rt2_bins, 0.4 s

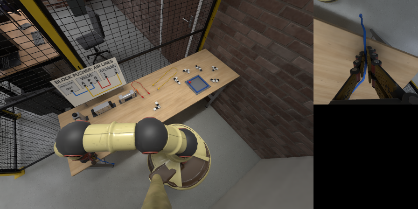R 363 528 34, 6 9 -99, -36 93 6, 5. Base. Camera 30 163 1034, 39 -28 -88, -57 -82 1

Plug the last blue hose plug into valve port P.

0 131 128 134 128 128 128 254 128 128 128
